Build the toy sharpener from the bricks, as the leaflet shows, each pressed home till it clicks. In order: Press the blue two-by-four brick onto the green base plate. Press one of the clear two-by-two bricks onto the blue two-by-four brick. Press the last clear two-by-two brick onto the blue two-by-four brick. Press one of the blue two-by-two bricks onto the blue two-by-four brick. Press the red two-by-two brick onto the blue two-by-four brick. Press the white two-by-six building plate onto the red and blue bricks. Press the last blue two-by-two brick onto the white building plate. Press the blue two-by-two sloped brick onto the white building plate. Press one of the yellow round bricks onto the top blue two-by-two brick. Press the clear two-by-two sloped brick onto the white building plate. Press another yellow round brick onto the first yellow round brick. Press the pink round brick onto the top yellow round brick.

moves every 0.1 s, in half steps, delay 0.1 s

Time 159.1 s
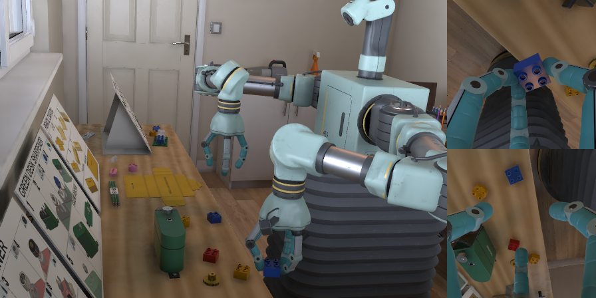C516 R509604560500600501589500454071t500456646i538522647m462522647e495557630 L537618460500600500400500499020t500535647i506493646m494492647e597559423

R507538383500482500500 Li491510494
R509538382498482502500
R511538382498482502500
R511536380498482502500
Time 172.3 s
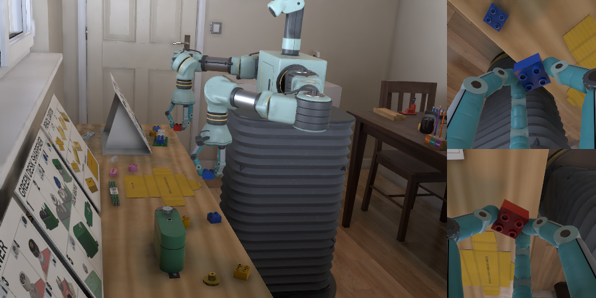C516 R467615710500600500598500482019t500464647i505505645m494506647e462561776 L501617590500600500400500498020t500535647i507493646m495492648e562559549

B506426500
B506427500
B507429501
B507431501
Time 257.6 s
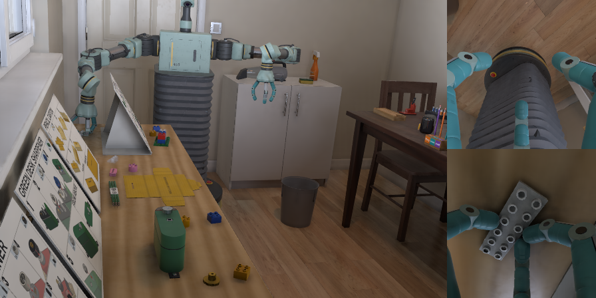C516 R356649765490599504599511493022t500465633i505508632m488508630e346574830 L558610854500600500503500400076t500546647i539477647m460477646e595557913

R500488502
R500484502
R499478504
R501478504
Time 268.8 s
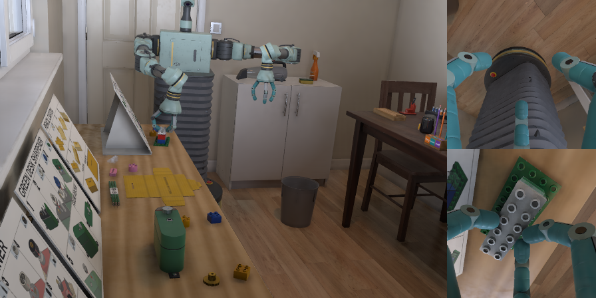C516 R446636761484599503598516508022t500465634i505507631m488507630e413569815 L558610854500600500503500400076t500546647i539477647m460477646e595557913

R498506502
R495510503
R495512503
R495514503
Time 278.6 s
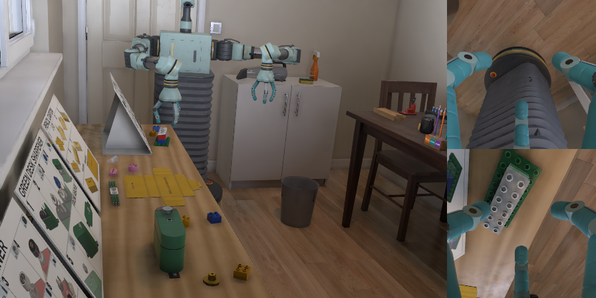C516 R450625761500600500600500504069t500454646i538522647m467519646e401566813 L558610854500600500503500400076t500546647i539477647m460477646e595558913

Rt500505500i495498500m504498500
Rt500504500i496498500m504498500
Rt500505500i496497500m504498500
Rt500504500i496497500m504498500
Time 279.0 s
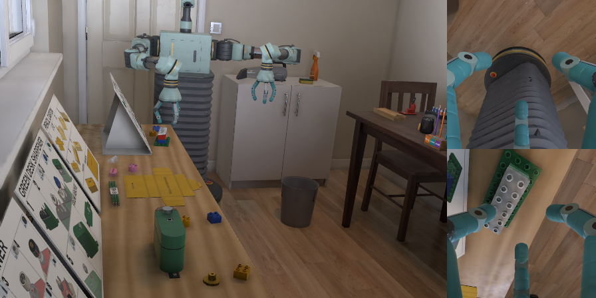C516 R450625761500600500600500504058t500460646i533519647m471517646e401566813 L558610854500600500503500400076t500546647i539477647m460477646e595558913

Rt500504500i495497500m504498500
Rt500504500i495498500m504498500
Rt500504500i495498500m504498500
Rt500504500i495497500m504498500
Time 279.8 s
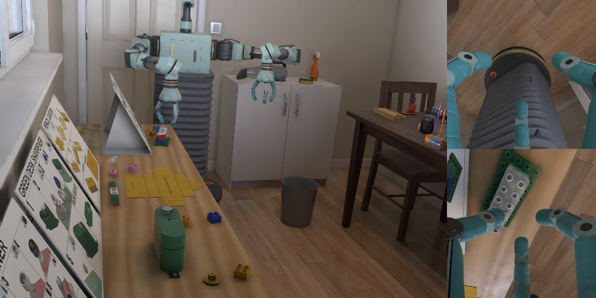C516 R450625761500600500600500504036t500470646i523513647m480511646e401566813 L558610854500600500503500400076t500546647i539477647m460477646e595558913

Rt500504500i495497500m504498500
Rt500504500i495497500m504498500
Rt500504500i495497500m504498500
Rt500504500i495497500m504498500
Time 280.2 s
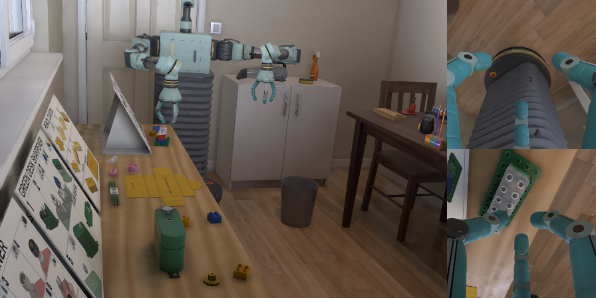C516 R450625761500600500600500504025t500475646i517510647m485509647e401566813 L558610854500600500503500400076t500546647i539477647m460477646e595558913

Rt500504500i495497500m504497500
Rt500504500i495497500m504497500
Rt500504500i495497500m504497500
Rt500504501i495497500m505498500
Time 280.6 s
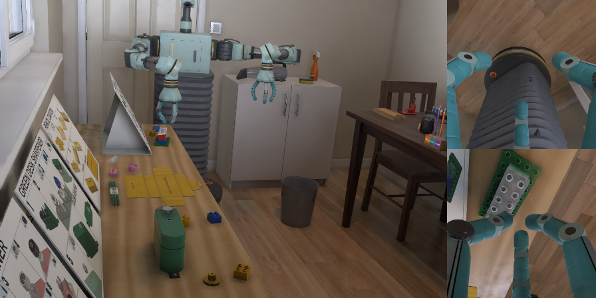C516 R450625761500600500600500504013t500480646i511506647m489506647e401566813 L558610854500600500503500400076t500546647i539477647m460477646e595558913

Rt500504501i495497500m505498500
Rt500505500i494497499m505497500
R497498504t500506499
R495500503t500506499
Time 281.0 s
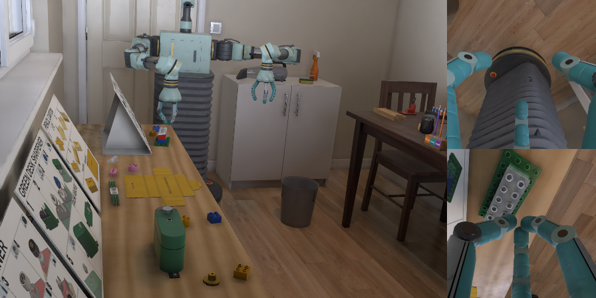C516 R450625761500600500600500504003t500486647i507503648m493503648e401566813 L558610854500600500503500400076t500546647i539477647m460477646e595558913

R493500503t500505500i497499499
R490500500t500505500
R488500500t500505500
R486500497t500504498i493496496m507497496
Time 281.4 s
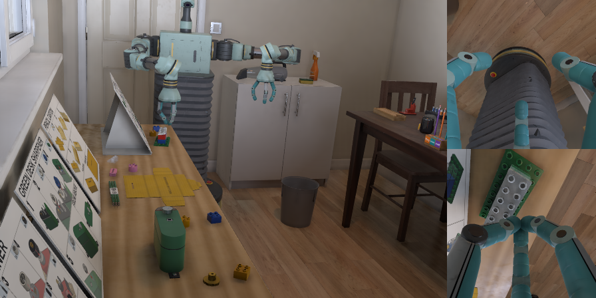C516 R449625761500600500600500504000t500491647i507503648m493503648e400566813 L558610854500600500503500400076t500546647i539477647m460477646e595558913

R484502499t500514492i480489487m520489487
R482502499t500524484i469482473m531482473
R480502498t500531477i462478460m538478460
R480502498t500530477
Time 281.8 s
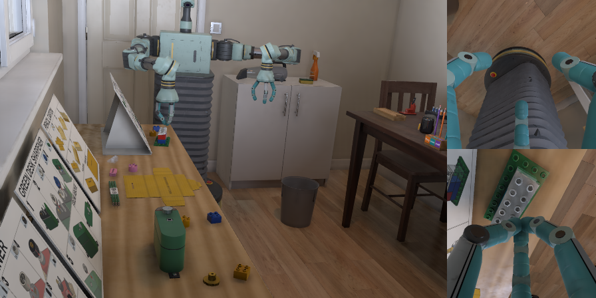C516 R447626760500600500600500504000t500493646i505502647m495502647e399566813 L558610854500600500503500400076t500546647i539477647m460477646e595558913

R482506499
R488508500
R494512501
R497510504
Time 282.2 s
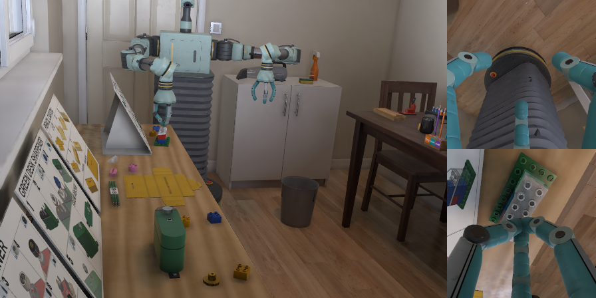C516 R444627760500600500600500504000t500494646i505503647m495503647e397567813 L558610854500600500503500400076t500546647i539477647m460477646e595558913

R497510506
R497506506
R497504504
hold
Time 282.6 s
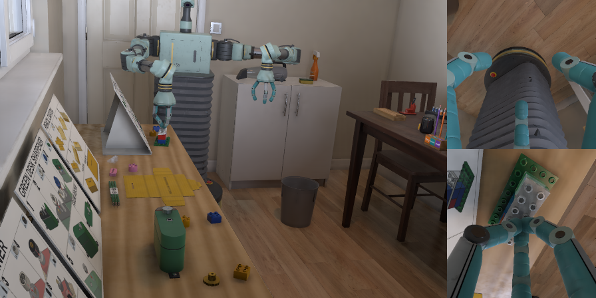C516 R444629760500600500600500504000t500494646i505503647m495503647e397568813 L558610854500600500503500400076t500546647i539477647m460477646e595558913

hold
hold
R497500504
R495502503
R496506501
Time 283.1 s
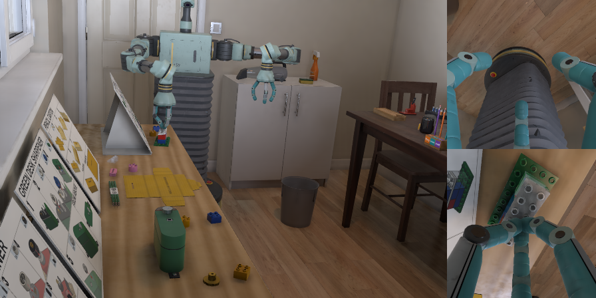C516 R444630760500600500600500504000t500494646i505503647m495503647e397569813 L558610854500600500503500400076t500546647i539477647m460477646e595558913

R496506501
R496506501
R496508501
R496510501
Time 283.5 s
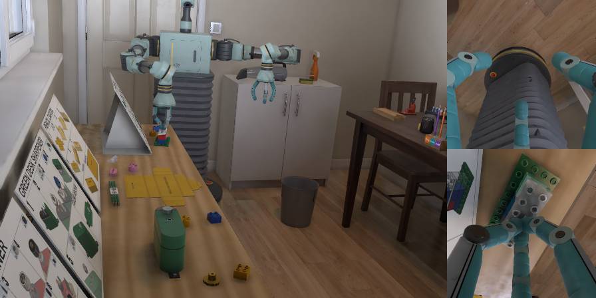C516 R444630760500600500600500504000t500494646i505502647m495503647e397569813 L558610854500600500503500400076t500546647i539477647m460477646e595558913

R495514503
R495520503
R495524503i463479461m537479461
R495530503
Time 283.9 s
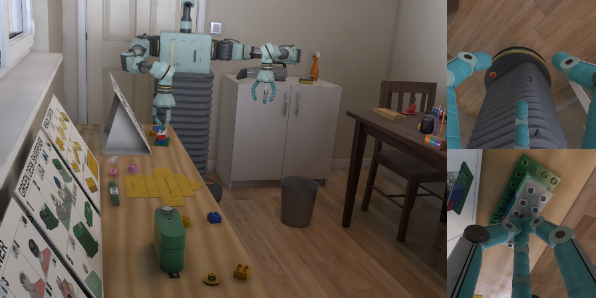C516 R444631760501600499600499504000t500494646i505502647m496502647e397570813 L558610854500600500503500400076t500546647i539477647m460477646e595558913

R495534503
hold
hold
hold
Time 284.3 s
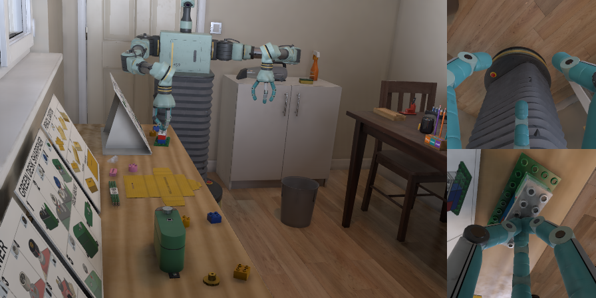C516 R444632760501600499600499504000t500494646i505502646m496502646e397570813 L558610854500600500503500400076t500546647i539477647m460477646e595558913

R493532505
R493536505
R491538504
R491540502
R491542502504500503500
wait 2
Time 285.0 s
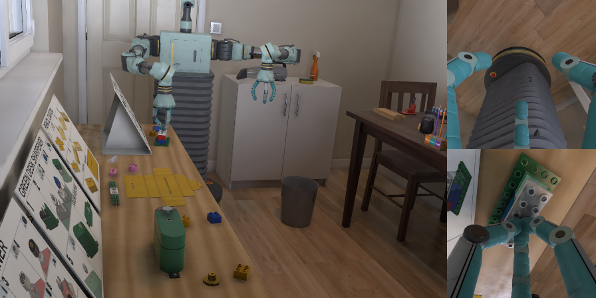C516 R444632760502600499600499504000t500494646i505502646m496502646e397571813 L558610854500600500503500400076t500546647i539477647m460477646e595558912

hold
R491534502
R493526503
R493518503
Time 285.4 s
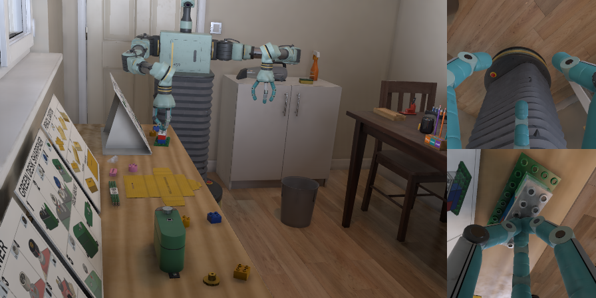C516 R444632760501600499600499505000t500494646i505502646m496502646e398570813 L558610854500600500503500400076t500546647i539477647m460477646e595558912

R493510503
R493502503
R493494505
R489490504
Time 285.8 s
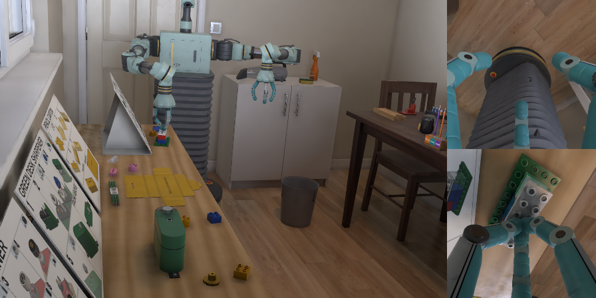C516 R444631760501600500600499505000t500494646i505502647m496502647e398570813 L558610853500600500503500400076t500546647i539477647m460477646e595558912

R485488503
R481488502
R481492502
R485500501
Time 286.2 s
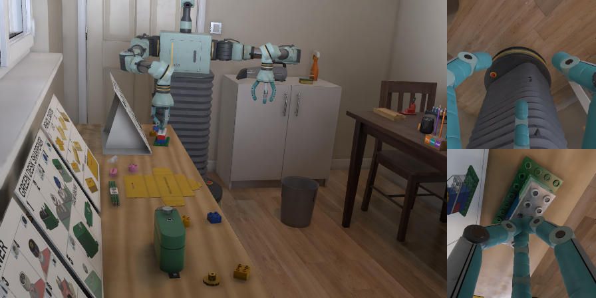C516 R442630760500600500600500505000t500494646i505502647m495502647e396569813 L558610854500600500503500400076t500546647i539477647m460477646e595558913

R491506502
R497510504
R497510504
R499512504
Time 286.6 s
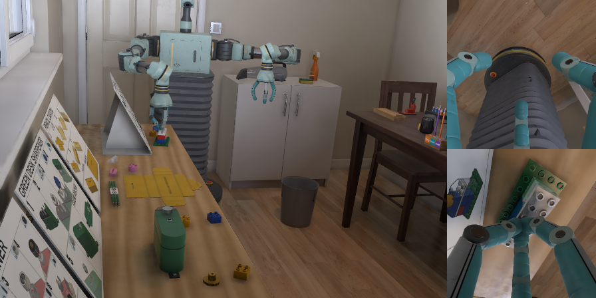C516 R440631760500600500600500505000t500494646i505502647m495502647e394569813 L558610854500600500503500400076t500546647i539477647m460477646e595558913

R499516504
R499522504
R499526504
R500530502
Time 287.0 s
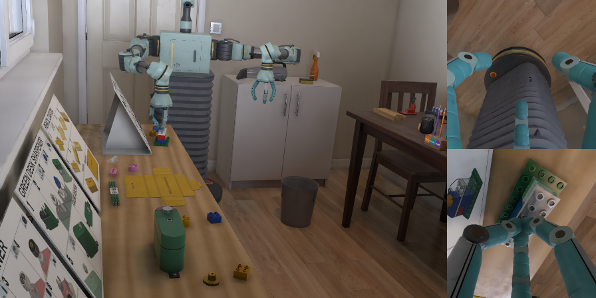C516 R440631760500600500600500504000t500494646i505502647m495502647e394570813 L558610854500600500503500400076t500546647i539477647m460477646e595558913

R500532502
R500534502i463480462
hold
hold
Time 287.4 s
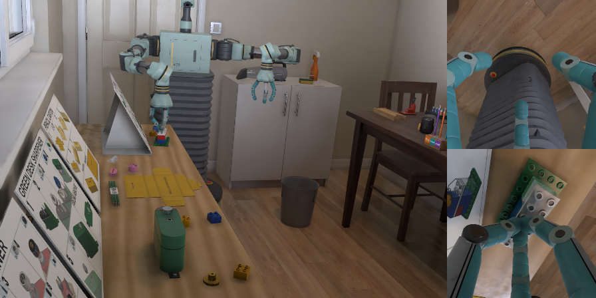C516 R441632760500600499600500504000t500493646i505501646m495501646e395570813 L558610854500600500503500400076t500546647i539477647m460477646e595558912

R497524504
R497516504
R497508504
R497500504m537481462
R499494504
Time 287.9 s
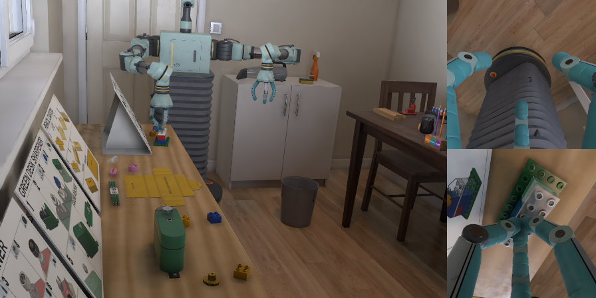C516 R441631760500600500600500504000t500493646i505501646m495501646e395570813 L558610854500600500503500400076t500546647i539477647m460477646e595558912

R499488504
hold
hold
hold
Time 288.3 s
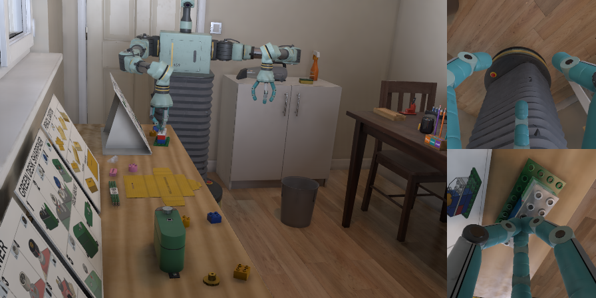C516 R441631760500600501600500505000t500493646i505502647m495502647e395569813 L558610853500600500503500400076t500546647i539477647m460477646e595558913

R498494502
hold
hold
R500498502t500524482i467482468m532482468
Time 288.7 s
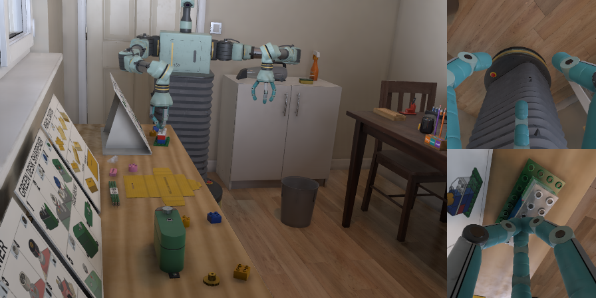C516 R441630760500600500600500505000t500493646i505502647m495502647e394569813 L558610854500600500503500400076t500546647i539477647m460477646e595558913

R501498504t500501495i491496489m509496489
R501494504t500472501i523514500m477514500
R504492503t500466502i531519501m469519501
R506490503t500468503i532520503m467520503
R510490502t500483500
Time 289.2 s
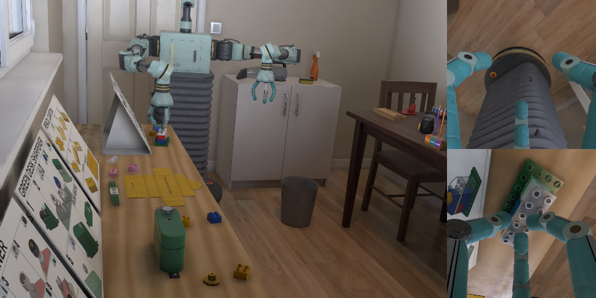C516 R441630760500600500600500505034t500471647i520511646m480511646e395568813 L558610854500600500503500400076t500546647i539477647m460477646e595558913

R508490502
R508490502
R506490503
hold
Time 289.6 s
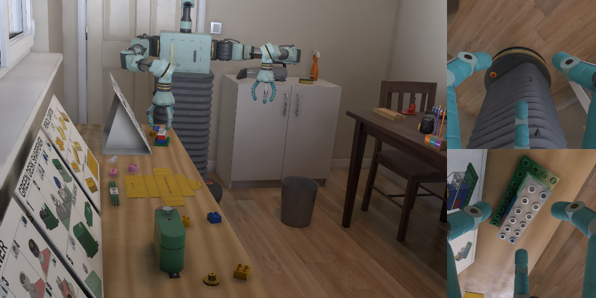C516 R443628760500600500600500504075t500454647i539523647m460523647e397568813 L558610854500600500503500400076t500546647i539477647m460477646e595558913

R501494504
hold
hold
hold
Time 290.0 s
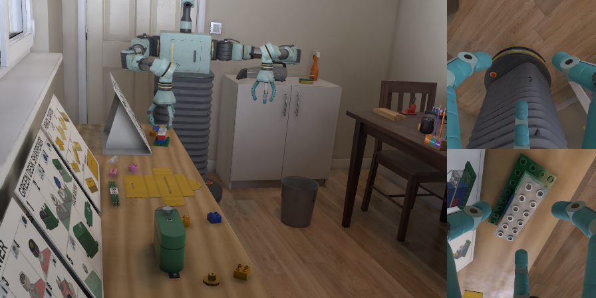C516 R444628760500600500600500505076t500454647i540523647m460523647e397567813 L558610854500600500503500400076t500546647i539477647m460477646e595558913

Rt500504500i496498500m504498500
Rt500505500i496497500
Rt500505500i496497500m504498500
Rt500505500i495497500m505497500
Rt500505500i495498500
Rt500505500i495498500m505497500
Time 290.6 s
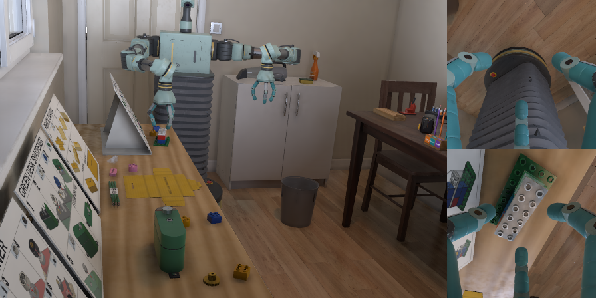C516 R444628760500600500600500505065t500460647i535520647m464521647e397567813 L558610854500600500503500400076t500546647i539477647m460477646e595558913

Rt500505500i495497500m505497500
Rt500505500i495497500m505497500
Rt500505500i495497500m505497500
Rt500505500i495497500m505497500
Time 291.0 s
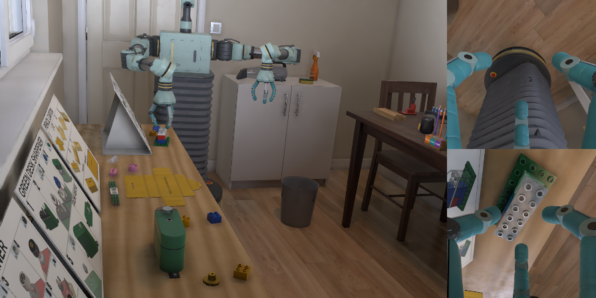C516 R444628760500600500600500505052t500466647i529517647m470517647e397567813 L558610854500600500503500400076t500546647i539477647m460477646e595558913

Rt500505500i495497500m505497500
Rt500505500i495497500m505497500
Rt500505500i495497500m505497500
Rt500505500i495497500m505497500
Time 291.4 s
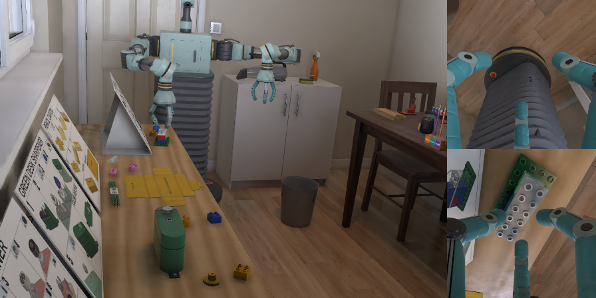C516 R444628760500600500600500505038t500473647i523513647m476514647e397567813 L558610854500600500503500400076t500546647i539477647m460477646e595558913

Rt500505500i495497500m505497500
Rt500505500i495497500m505497500
Rt500505500i495497500m505497500
Rt500505500i495497500m505497500
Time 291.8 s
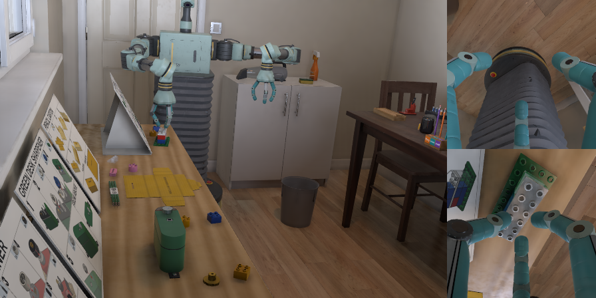C516 R444628760500600500600500505025t500479647i517510647m482510647e397567813 L558610854500600500503500400076t500546647i539477647m460477646e595558913

Rt500505500i495497500m505497500
Rt500505500i495497500m505497500
Rt500505500i495497500m505497500
Rt500505500i495497499m505497499
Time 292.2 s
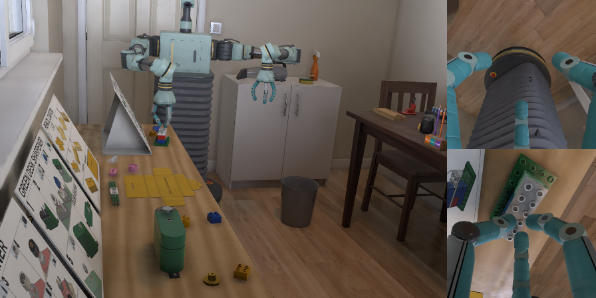C516 R444628760500600500600500505012t500485647i512507647m488507647e397567813 L558610854500600500503500400076t500546647i539477647m460477646e595558913

Rt500505500i494497499m506497499
Rt500505500i495497500m505497500
Rt500505500m504497500
Rt500504498i495497497m505497497
